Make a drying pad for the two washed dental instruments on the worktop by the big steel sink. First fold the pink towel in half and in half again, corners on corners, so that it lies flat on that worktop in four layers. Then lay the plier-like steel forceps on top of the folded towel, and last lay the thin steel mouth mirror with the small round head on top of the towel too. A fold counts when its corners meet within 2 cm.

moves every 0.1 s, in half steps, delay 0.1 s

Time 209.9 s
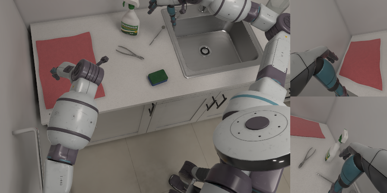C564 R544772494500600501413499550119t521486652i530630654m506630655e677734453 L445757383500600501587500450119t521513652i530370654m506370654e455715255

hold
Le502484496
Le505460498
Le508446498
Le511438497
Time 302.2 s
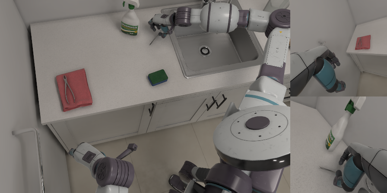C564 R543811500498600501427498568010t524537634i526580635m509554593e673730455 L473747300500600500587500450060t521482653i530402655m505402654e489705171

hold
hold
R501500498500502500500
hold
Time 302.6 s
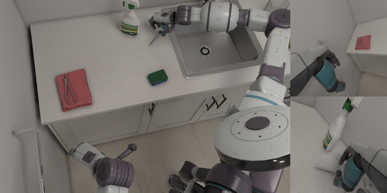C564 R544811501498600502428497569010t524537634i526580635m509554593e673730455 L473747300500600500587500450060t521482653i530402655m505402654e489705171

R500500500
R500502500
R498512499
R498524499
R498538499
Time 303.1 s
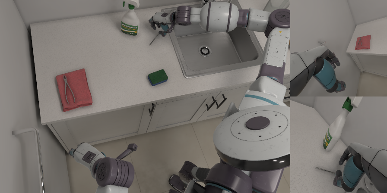C564 R544813501498600502428497569010t524537634i526580635m509554593e672730456 L473747300500600500587500450060t521482653i530402655m505402654e489705171

R497548501
R497546501
R500536500
R502522501
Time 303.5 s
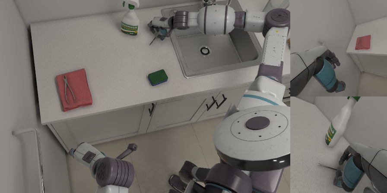C564 R543821501498600501428498569010t524537634i526580635m509554593e670731457 L473747300500600500587500450060t521482653i530402655m505402654e489705171

R501514498
R501508498
hold
Rt500499500
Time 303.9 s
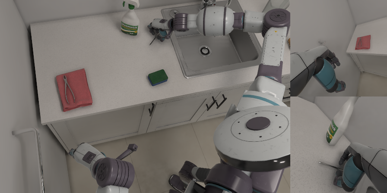C564 R543824501498600502428497569009t524537633i526580635m509554593e669731457 L473747300500600500587500450060t521482653i530402655m505402654e489705171

hold
Rt500502500i500499500
Rt500505501i500496501
hold
Ri500496501
Rt500502500i500496500
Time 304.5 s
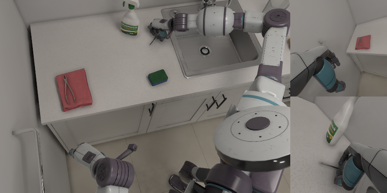C564 R543824501497600502428497569004t524541633i526576635m509554593e669731457 L473747300500600500587500450060t521482653i530402655m505402654e489705171

Rt500502500i500495501
Rt500503500
Rt500503500i500496501
Rt500504500i500496500
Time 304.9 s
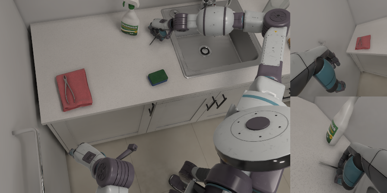C564 R543824501497600502428497569000t524543633i527571635m509554593e669731457 L473747300500600500587500450060t521482653i530402655m505402654e489705171

Rt500504500i500496500
Rt500504500i500496501
Rt500499500i500500501
Rt500501499i500499499m500500498
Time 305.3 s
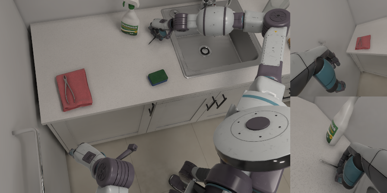C564 R543824501497600502428497569000t524546633i527568635m509554593e669731457 L473747300500600500587500450060t521482653i530402655m505402654e489705171

Rt501503498i501497498m500499496
Rt501504498i501496498
Rt501504498m500500496
Rm500500496
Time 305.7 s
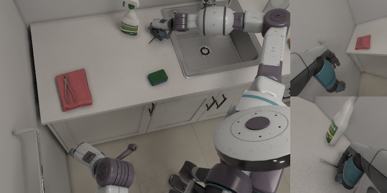C564 R543824501497600502428497569000t524547632i528568634m509553589e669731457 L473747300500600500587500450060t521482653i530402655m505402654e489705171

Rm500500496
Rm500500496
hold
Rm500500496
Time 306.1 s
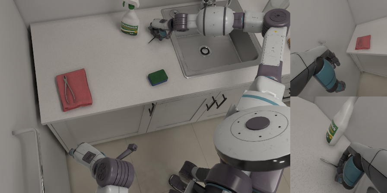C564 R543824501497600502428497569000t524547632i528568634m509554584e669731457 L473747300500600500587500450060t521482653i530402655m505402654e489705171

hold
Rm500500497
R501502498m500501498
R501498498
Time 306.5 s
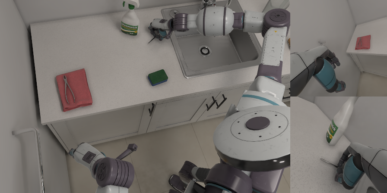C564 R543824501497600502428497569000t524547632i528568634m509554581e669731457 L473747300500600500587500450060t521482653i530402655m505402654e489705171

R500496500m500502498
R500494500
R500492500
R500488500
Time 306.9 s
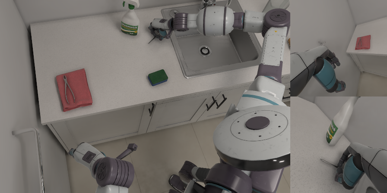C564 R543823501498600502428497569000t524547632i528567635m509556579e669731457 L473747300500600500587500450060t521482653i530402655m505402654e489705171

R500482500
R500478500
R500474500
R500472500
